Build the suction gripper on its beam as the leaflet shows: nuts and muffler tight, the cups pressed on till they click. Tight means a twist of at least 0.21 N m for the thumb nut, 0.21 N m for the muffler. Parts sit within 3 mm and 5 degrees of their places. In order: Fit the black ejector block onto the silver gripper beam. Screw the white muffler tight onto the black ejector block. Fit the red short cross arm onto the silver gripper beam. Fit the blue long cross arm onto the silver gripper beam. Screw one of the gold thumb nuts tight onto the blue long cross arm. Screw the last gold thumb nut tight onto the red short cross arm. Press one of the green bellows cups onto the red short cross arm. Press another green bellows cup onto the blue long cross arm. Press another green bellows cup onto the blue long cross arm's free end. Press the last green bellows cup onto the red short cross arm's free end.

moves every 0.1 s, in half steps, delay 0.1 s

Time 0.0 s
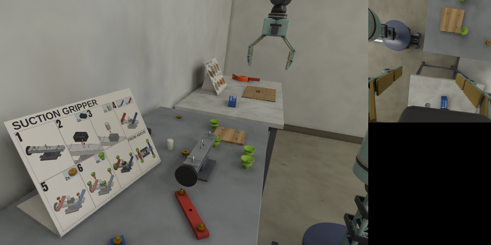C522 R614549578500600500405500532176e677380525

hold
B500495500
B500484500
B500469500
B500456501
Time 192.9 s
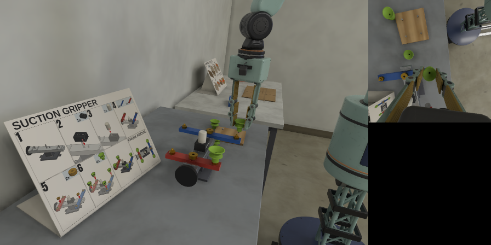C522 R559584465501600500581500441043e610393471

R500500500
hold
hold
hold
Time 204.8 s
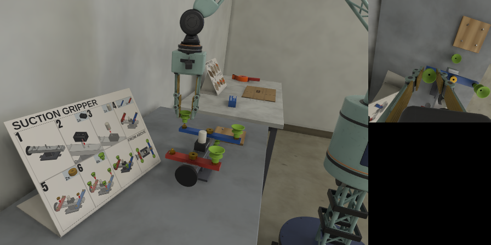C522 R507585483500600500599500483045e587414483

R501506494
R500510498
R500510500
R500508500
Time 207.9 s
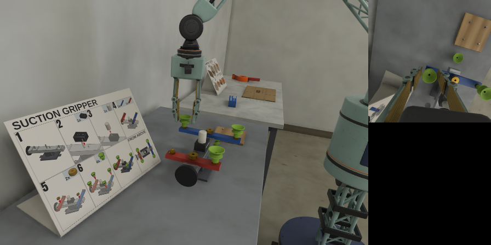C522 R507589482500600500599500483059e585416482

hold
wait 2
R500478500
R502456500
R510436501
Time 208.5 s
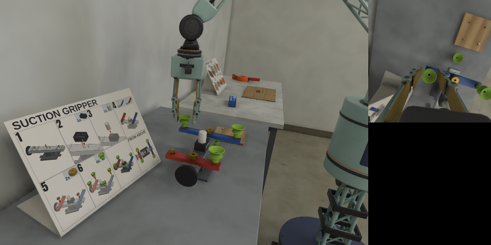C522 R507588482500600500599500483059e586415482

R522438505
R547462512500502500500
R571490517500506500503
R588514521500510498500
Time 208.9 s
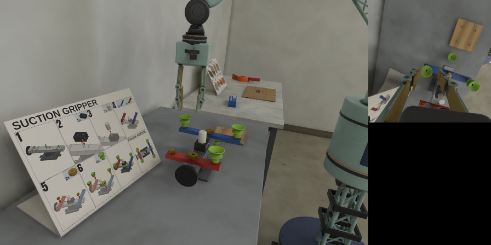C522 R512576483499600500598501482059e594406483

R594524521500510498500
R586534520500510498500
R576544517500510496500
R559556513500508496500
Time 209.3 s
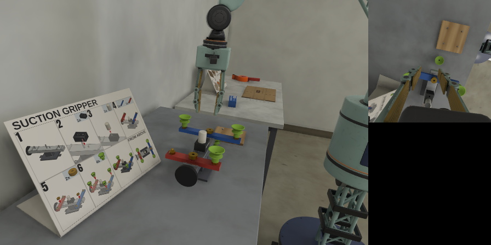C522 R531580487498600500597502475062e601400486

R547568510500508496500
R531576508500508496500
R518576504500508498500
R508558503
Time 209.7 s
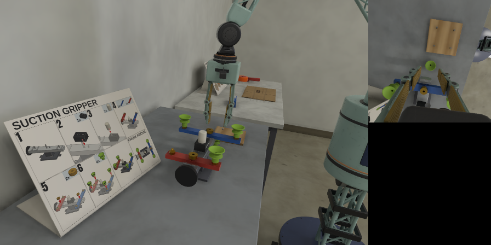C522 R541594489500600500595500469062e596405488

R502536500
R500520500
R500510500
R500504500
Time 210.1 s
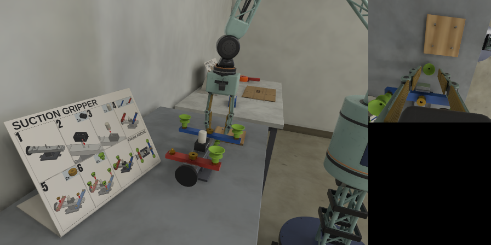C522 R542604490500600500594500467062e590411488

hold
hold
R498516500
R496532500
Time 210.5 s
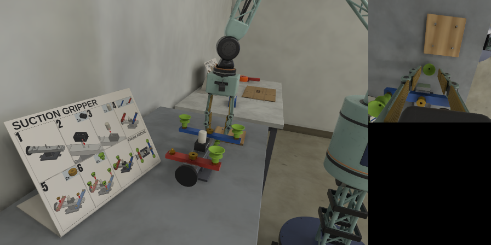C522 R542605490500600500594500467062e589412488

R496542500
R498540500
R500532500
R500524500500500500480
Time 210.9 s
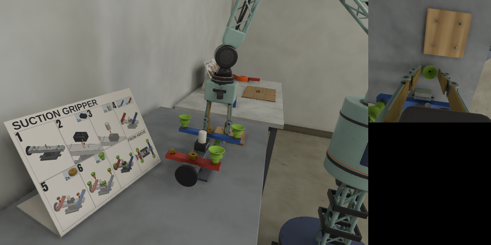C522 R542613490500600500594500467062e584418488

R500510500
R500504500
hold
hold
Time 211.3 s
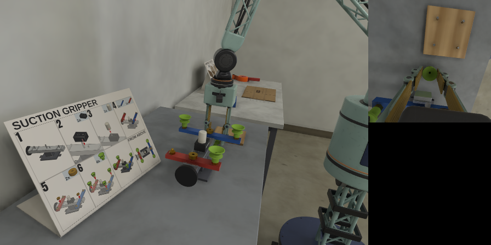C522 R542615490501600500594499467048e582420488

hold
hold
hold
hold
R500478500
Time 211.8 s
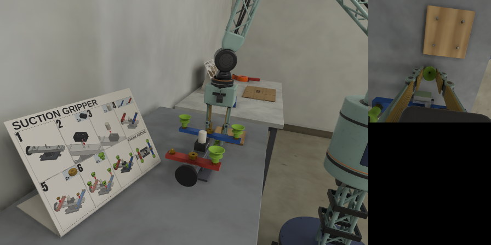C522 R542615490500600500594500467043e582420488

R498454498
R497426494
R491414489
R484412480
